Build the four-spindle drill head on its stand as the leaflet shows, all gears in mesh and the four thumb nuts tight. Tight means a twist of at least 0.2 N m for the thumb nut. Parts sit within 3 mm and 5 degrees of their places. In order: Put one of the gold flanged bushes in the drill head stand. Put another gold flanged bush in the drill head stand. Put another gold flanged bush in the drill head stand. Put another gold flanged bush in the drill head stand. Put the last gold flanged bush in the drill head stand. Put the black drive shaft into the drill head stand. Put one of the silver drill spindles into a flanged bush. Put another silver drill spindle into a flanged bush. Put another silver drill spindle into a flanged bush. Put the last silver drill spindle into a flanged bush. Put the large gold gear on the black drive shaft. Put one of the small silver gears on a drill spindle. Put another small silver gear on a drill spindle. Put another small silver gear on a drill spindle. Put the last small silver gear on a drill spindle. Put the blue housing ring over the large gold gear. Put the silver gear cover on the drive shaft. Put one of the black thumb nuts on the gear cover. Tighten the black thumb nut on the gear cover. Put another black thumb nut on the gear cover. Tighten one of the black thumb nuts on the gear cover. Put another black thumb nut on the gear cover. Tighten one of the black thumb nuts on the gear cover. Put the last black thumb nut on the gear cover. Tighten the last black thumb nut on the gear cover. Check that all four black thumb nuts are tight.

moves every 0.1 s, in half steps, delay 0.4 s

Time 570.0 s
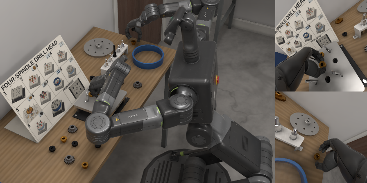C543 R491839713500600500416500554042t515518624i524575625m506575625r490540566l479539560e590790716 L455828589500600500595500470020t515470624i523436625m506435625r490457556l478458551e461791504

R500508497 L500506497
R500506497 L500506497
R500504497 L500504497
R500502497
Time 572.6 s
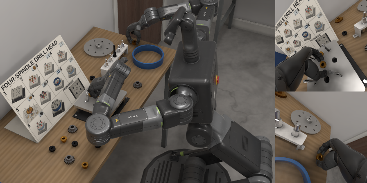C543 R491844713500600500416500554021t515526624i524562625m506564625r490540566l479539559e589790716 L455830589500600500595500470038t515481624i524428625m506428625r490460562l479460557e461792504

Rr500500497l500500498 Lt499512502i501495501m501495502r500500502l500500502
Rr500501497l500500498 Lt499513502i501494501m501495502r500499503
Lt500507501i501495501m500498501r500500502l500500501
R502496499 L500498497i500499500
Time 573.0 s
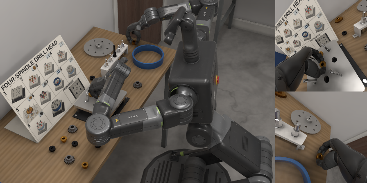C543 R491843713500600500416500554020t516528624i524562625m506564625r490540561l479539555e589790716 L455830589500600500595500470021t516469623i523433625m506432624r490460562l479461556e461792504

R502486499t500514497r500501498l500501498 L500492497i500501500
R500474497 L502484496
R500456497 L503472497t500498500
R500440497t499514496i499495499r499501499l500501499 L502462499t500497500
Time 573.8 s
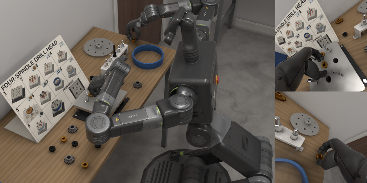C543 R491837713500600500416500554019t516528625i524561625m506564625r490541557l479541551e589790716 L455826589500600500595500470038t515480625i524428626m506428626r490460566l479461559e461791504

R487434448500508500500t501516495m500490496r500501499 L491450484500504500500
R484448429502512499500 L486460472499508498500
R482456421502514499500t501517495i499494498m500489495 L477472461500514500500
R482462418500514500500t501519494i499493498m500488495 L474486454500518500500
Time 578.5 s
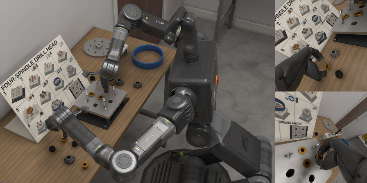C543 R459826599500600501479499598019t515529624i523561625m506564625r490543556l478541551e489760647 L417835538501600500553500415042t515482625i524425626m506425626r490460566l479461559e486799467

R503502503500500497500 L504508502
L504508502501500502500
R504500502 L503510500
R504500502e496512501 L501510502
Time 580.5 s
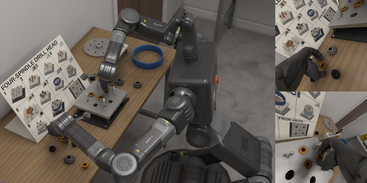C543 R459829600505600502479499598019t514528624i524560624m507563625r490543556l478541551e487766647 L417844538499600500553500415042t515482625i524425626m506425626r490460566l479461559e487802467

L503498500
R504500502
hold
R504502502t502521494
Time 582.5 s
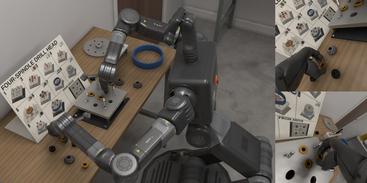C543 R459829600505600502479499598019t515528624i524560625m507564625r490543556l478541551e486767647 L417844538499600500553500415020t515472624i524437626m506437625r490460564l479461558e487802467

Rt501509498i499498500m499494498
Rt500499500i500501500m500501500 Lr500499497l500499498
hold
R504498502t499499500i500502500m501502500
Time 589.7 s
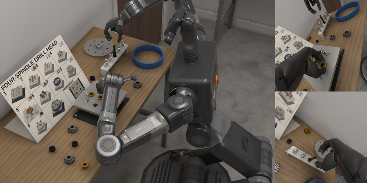C543 R467807669500600500410500544035t515521624i523572625m506572625r490540566l479539559e547763713 L466828584499600500538501407020t515472624i525438626m506437626r490457556l478458551e471797484

Lt502478493m500509496
Li497512496
hold
L502496499
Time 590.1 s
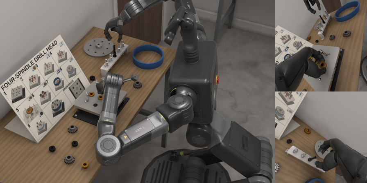C543 R467807669500600500410500544035t515521624i523572625m506572625r490540566l479539559e547763713 L466828584499600501538501407019t515472624i525438626m506437625r490457556l478458551e471798484

L502492499
L503494500t502479493m500508497
Lt501484496i498510497m500505498
L504498499
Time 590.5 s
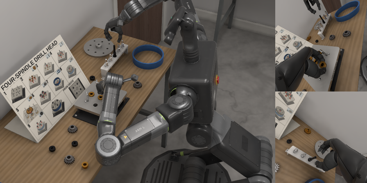C543 R467807669500600500410500544035t515521624i523572625m506572625r490540566l479539559e547763713 L466828584499600501538501407019t515472624i524438626m506438625r490457556l478458551e471798484

L503500500m500506498
L502502499
L502504499
L502504499
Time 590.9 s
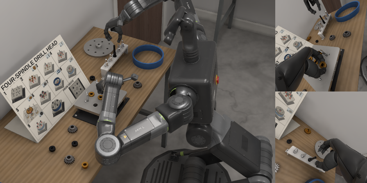C543 R467807669500600500410500544035t515521624i523572625m506572625r490540566l479539559e547763713 L466828584499600500538501407019t515472624i524438626m506437625r490457556l478458551e471797484

L502502499
hold
hold
L502500499
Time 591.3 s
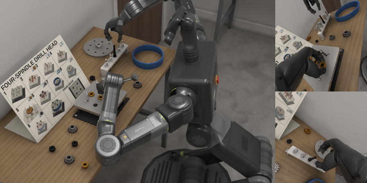C543 R467807669500600500410500544035t515521624i523572625m506572625r490540566l479539559e547763713 L466828584499600500538501407020t514472624i524438626m506437625r490457556l478458551e471798484

Lt502488497i499507498m500505498
Lt501496499i500502499m500502499
Lt500501500i500499500m500499500
Lt500501500
Lt500502500i499498500m500498500
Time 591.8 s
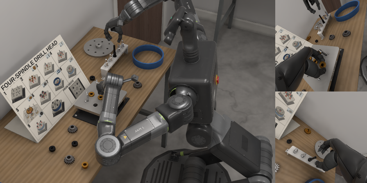C543 R467807669500600500410500544035t515521624i523572625m506572625r490540566l479539559e547763713 L466829584499600500538501407020t514472624i524438626m506437625r490457556l478458551e471798484

Lt500502500i500498500m500497500
Lt500505500i500493500m500494500r500501501l500501501
Lt500504500i500493500r500501502l500500503
Lt501502500r500502506l500502505
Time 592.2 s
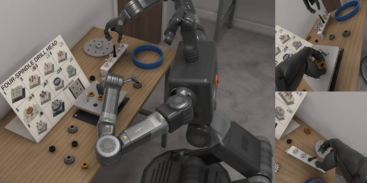C543 R467807669500600500410500544035t515521624i523572625m506572625r490540566l479539559e547763713 L466829584499600500538501407023t514474625i525436626m506435626r490457556l478458551e471798484

Lr500501504l500501503
Lr500503504l501503504
Lr500502503l501501503
Lr500501503
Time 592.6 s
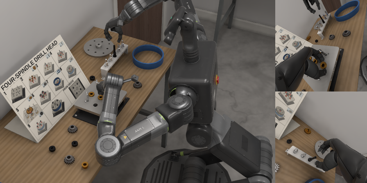C543 R467807669500600500410500544035t515521624i523572625m506572625r490540566l479539559e547763713 L466829584499600500538501407033t514478625i524430626m506430626r490458557l478459552e471798484

hold
Lr500499502l500500501
Ll500500501
hold
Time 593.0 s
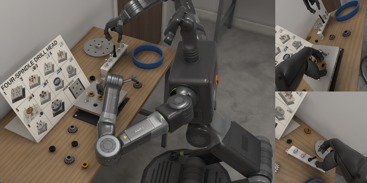C543 R467807669500600500410500544035t515521624i523572625m506572625r490540566l479539559e547763713 L466829584499600500538501407035t515478625i524428626m506429626r490461563l479461557e471798484

Lr500500501
L502488499
L502476499
L503456500
L504440499499500498500
L502424493
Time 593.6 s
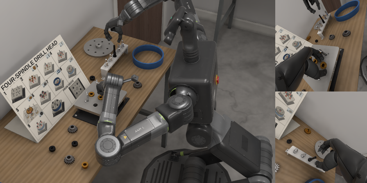C543 R467807669500600500410500544035t515521624i523572625m506572625r490540566l479539559e547763713 L466829584499600500538501407035t515478625i524428626m506429626r490460566l479461559e471798484

L498420486499498498500
L492434470499490498500
L486456454500480500500
L479480439500472500500
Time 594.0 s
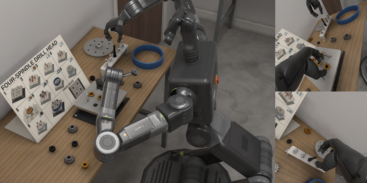C543 R467807669500600500410500544035t515521624i523572625m506572625r490540566l479539559e547763713 L466819584499600500538500407035t515478625i524428626m506429626r490460566l479461559e470794485

L474494430500470500500e544494444
L474500427500468500500
L476500426500468500500
L476502426500468500500
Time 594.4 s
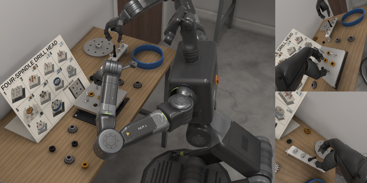C543 R467807669500600500410500544035t515521624i523572625m506572625r490540566l479539559e547763713 L464808577500600500547500412035t515478625i524428626m506429626r490460566l479461559e472788483

L476502426498468501500
L476502426497470500500
L476502426499470498500m500499500
L477506427500468500500
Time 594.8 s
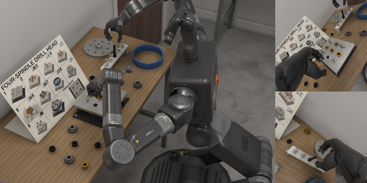C543 R467807668500600500410500544035t515521624i523572625m506572625r490540566l479539559e547763713 L458808561500600500566500425035t515478625i524428626m506429626r490460566l479461559e482787471

L482510431498468501500t500501500
L486512435498468501500
L489514438500468500500i499499500m500499500
L489516438500468500500t500501500
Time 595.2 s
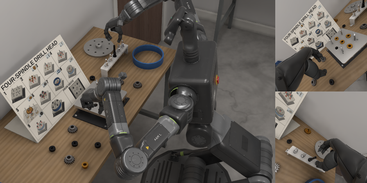C543 R467807668500600500410500544035t515521624i523572625m506572625r490540566l479539559e547763713 L453809546501600500581499442035t515478625i524428626m506429626r490460566l479461559e493788462

L487518440498470501500t500501500i500498500m500498500
L486518438498470501500
L488516437500468500500t500502500
L489516438500468500500
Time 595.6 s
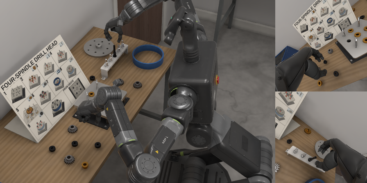C543 R467807668500600500410500544035t515521624i523572625m506572625r490540566l479539559e547763713 L449812532501600500593500462036t515479625i524428626m506428626r490460566l479461559e503789456

L489518438498468501500i500499500m500499500
L489518441498468501500
L490520443500470500500t500501500
L491534453500476500500
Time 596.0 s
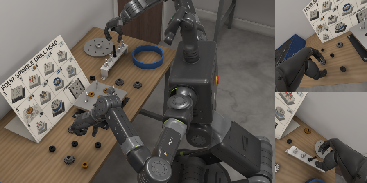C543 R467807668500600500410500544035t515521624i523572625m506572625r490540566l479539559e547763713 L446816519500600500599500484039t515480625i524426626m506426626r490460566l479461559e512789452

L491550463500482500500
L494560478499490498500
L498558491
L502548499
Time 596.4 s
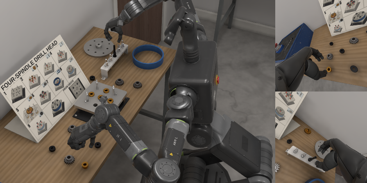C543 R467807668500600500410500544035t515521624i523572625m506572625r490540566l479539559e547763713 L444821506500600500600500506041t515481625i524425626m506425626r490460566l479461559e519788450

L503532500500500503500
L503516500
hold
hold
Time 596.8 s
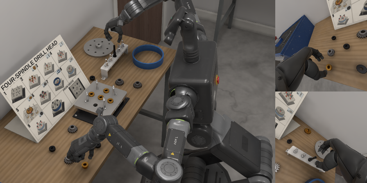C543 R467807668500600500410500544035t515521624i523572625m506572625r490540566l479539559e547763713 L443833502501600500599499512042t515481625i524425626m506425626r490460566l479461559e523788449

hold
hold
L500498503
hold
L500498503
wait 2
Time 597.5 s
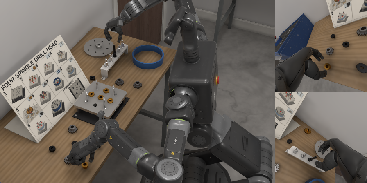C543 R467807668500600500410500544035t515521624i523572625m506572625r490540566l479539559e547763713 L443836502500600500599500512042t515481625i524425626m506425626r490460566l479461559e524788449

hold
L501502502
L503506503
L505514503
L505520503
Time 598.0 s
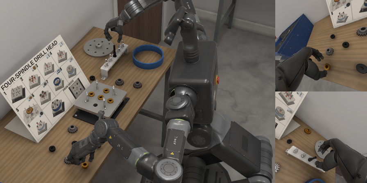C543 R467807668500600500410500544035t515521624i523572625m506572625r490540566l479539559e547763713 L443836502500600500599500512042t515481625i524425626m506425626r490460566l479461559e523788449

L504522502
L503522503
L503518503
L501510502
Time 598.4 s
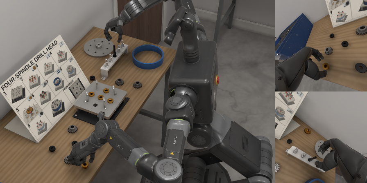C543 R467807668500600500410500544035t515521624i523572625m506572625r490540566l479539559e547763713 L443839503500600500599500512042t515481625i524425626m506425626r490460566l479461559e523788449

L501504502
hold
hold
Lt500496500i500505500m500504500
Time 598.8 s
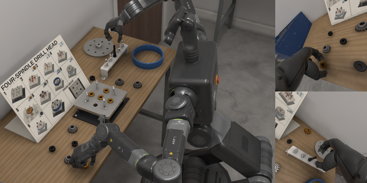C543 R467807668500600500410500544035t515521624i523572625m506572625r490540566l479539559e547763713 L443843503500600500599500512042t515481625i524425626m506425626r490460566l479461559e523788449

Lt500494500i500507500m500506500
Li500507500
Lt500495500i500507500m500506500
Lt500495500i500507500m500506500
Lt500495500i500507500m500506500
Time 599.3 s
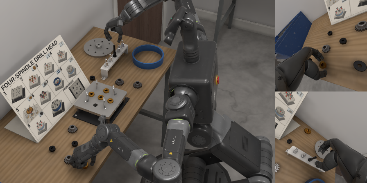C543 R467807668500600500410500544035t515521624i523572625m506572625r490540566l479539559e547763713 L444844503500600500599500512040t515481625i524426626m506426626r490460566l479461559e523788449

Lt500498500i500503500m500506500
Lt501495499i499505499m500503499
Lt502486496i498508497m500505497r500499498l500500498
Lt502478493i498511496m500508495r500500497
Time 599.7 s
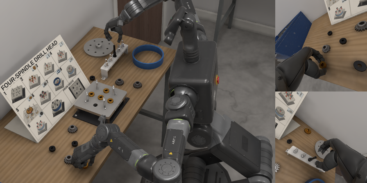C543 R467807668500600500410500544035t515521624i523572625m506572625r490540566l479539559e547763713 L444844503500600500599500512025t515474625i524435626m506434626r490460566l479461559e523788449

Lt502477493i498511496m500510496l501500497
Lt502477493i498512496m499511496r500500497
Lt502478493r500500497l501499497
Lr500500497
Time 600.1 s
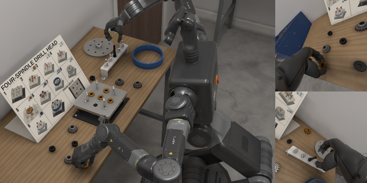C543 R467807668500600500410500544035t515521624i523572625m506572625r490540566l479539559e547763713 L444844503500600500599500512022t515473625i524438626m506436626r490460566l479461559e523788449

Lr500500497l500500498
L500496500r500500497l500500498
L500486500
L503474500
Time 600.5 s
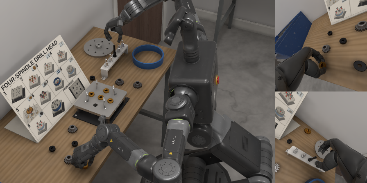C543 R467807668500600500410500544035t515521624i523572625m506572625r490540566l479539559e547763713 L444844503500600500599500512019t515472624i524439626m506436625r490460562l479461556e523788449

L501456502r499499498l500499499
L500440503
L501424510
L503418519t501479493r500498499l500499499
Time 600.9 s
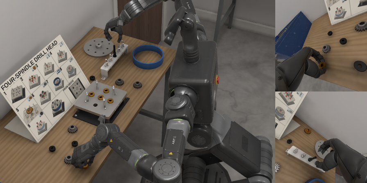C543 R467807668500600500410500544035t515521624i523572625m506572625r490540566l479539559e547763713 L443843503500600500599500512019t515471624i524439626m505436626r491460558l479460553e523788449

L504424539499494498500
L503434558499488498500
L503448574500486500500e401506535
L501454581500486500500e396496545
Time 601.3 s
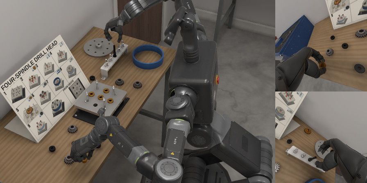C543 R467807668500600500410500544035t515521624i523572625m506572625r490540566l479539559e547763713 L443831504500600500599500512019t515471624i524439626m505436626r490459557l479459552e523788449

L500456582500486500500
L498458581499486498500
L502460582499488498500e405474571
L507462584500488500500e421452571
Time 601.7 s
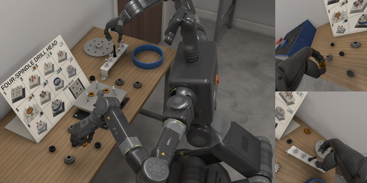C543 R467807668500600500410500544035t515521624i523572625m506572625r490540566l479539559e547763713 L444818515500600500598500519019t515471624i524440626m505436626r490458556l478458551e508790453

L509470587500488500500e434436573
L511482589500488500500e445428577
L511490589500488500500e455424576
L513498589500490500500e466424580
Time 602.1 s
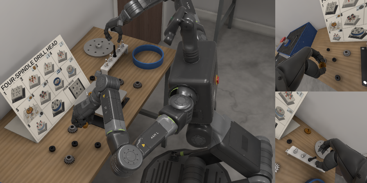C543 R467807668500600500410500544035t515521624i523572625m506572625r490540566l479539559e547763713 L444809532501600499596499528019t515471624i524440626m505436626r490458556l478458551e486787467

L513502589500490500500e473424584
L511500589502490499500t501479493m500512495e482422589
L512504590503490500500e489426594
L514516583501490502500e493438596
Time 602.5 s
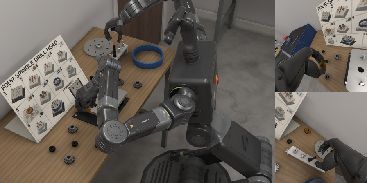C543 R467807669500600500410500544035t515521624i523572625m506572625r490540566l479539559e547763713 L445805550500600499593500537019t515471624i524440626m505436626r490458556l478458551e475772482

L510542560500492500500e497462576
L504562536e493486551
L503572513
L503560503
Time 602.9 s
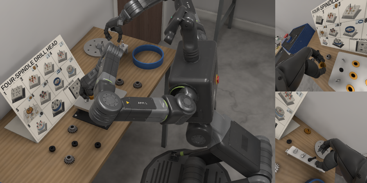C543 R467807669500600500410500544035t515521624i523572625m506572625r490540566l479539559e547762713 L448806569501600500590499544019t514471624i524440626m505436626r490458556l478458551e470756501

L503550497
L502532499
L503514500
hold
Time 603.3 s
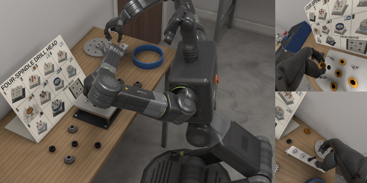C543 R467807669500600500410500544035t515521624i523572625m506572625r490540566l479539559e547763713 L449818579501600499588500547019t514471624i524440626m505436626r490458556l478458551e468752513

L503498497
hold
hold
hold
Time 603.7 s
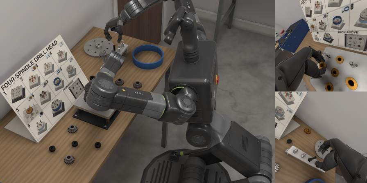C543 R467807669500600500410500544035t515521624i523572625m506572625r490540566l479539559e547763713 L449826579501600500588499547019t514471624i524440626m505436626r490458556l478458551e466757515

L502498496
hold
L502498496
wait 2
L499500496498500501500
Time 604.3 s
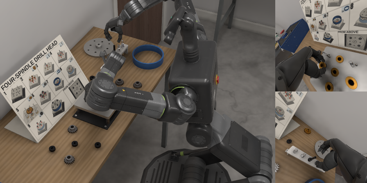C543 R467807669500600500410500544035t515521624i523572625m506572625r490540566l479539559e547763713 L449826578501600500588499547019t514471624i524440626m505436626r490458556l478458551e466757515

L496502495
L497504497498500501500
L497504497
L500502497
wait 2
